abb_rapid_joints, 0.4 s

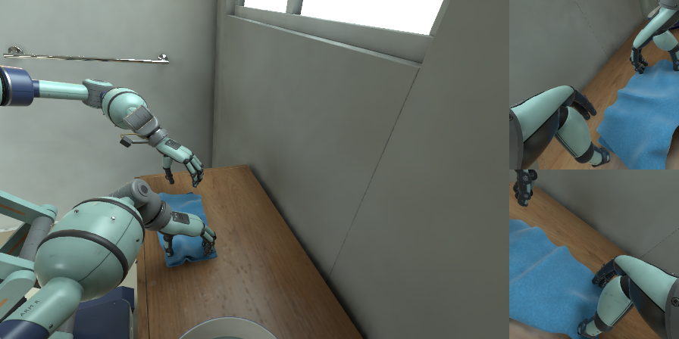R joints 74 51 -86 119 39 -75 75, 537 -179 21, 2 0 -100, 100 -1 2, 70, tips 15 5 125, 21 89 126, 4 91 125, -13 85 121. L joints 72 39 -79 112 45 -59 46, 561 44 65, 13 -10 -99, -82 54 -17, 64, tips 15 -8 124, 21 -86 126, 4 -86 126, -13 -87 122. Torso joints 319. Camera 473 -627 548, 37 76 -53, 92 -37 11
T_ROB_R: MoveAbsJ [73.6,50.5,-86.4,119.2,39.0,-74.9,75.2], vmax, fine, tool0;
T_ROB_R: g_MoveTo 70.1;
T_ROB_R: Set_thumb [14.8,4.6,124.7];
T_ROB_R: Set_index [21.1,88.7,125.7];
T_ROB_R: Set_middle [3.8,90.7,125.1];
T_ROB_R: Set_ring [-12.6,85.0,121.3];
T_ROB_L: MoveAbsJ [71.7,38.8,-78.5,112.2,45.0,-58.9,45.8], vmax, fine, tool0;
T_ROB_L: g_MoveTo 63.6;
T_ROB_L: Set_thumb [15.0,-7.8,124.4];
T_ROB_L: Set_index [20.9,-86.4,125.9];
T_ROB_L: Set_middle [4.1,-86.4,125.7];
T_ROB_L: Set_ring [-12.6,-86.9,121.9];
Set_torso [319.4];

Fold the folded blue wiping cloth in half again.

T_ROB_R: MoveAbsJ [73.4,50.4,-86.5,119.1,38.9,-74.8,75.2], vmax, fine, tool0;
T_ROB_R: g_MoveTo 69.7;
T_ROB_R: Set_thumb [14.9,4.5,124.3];
T_ROB_R: Set_index [21.1,88.8,126.0];
T_ROB_R: Set_middle [3.8,90.4,125.9];
T_ROB_R: Set_ring [-12.6,85.6,121.3];
T_ROB_L: MoveAbsJ [72.0,34.5,-79.0,113.4,39.3,-74.9,63.4], vmax, fine, tool0;
T_ROB_L: g_MoveTo 63.9;
T_ROB_L: Set_thumb [15.0,-7.6,124.4];
T_ROB_L: Set_index [20.9,-86.6,125.9];
T_ROB_L: Set_middle [4.1,-86.6,125.7];
T_ROB_L: Set_ring [-12.6,-87.1,121.9];
